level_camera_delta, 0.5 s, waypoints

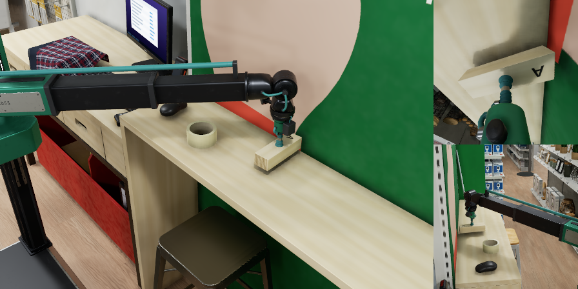R 183 785 1160, 0 100 0, 76 0 65, 0. Camera 846, 0 56 83, 100 0 0

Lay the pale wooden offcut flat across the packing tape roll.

R439430528
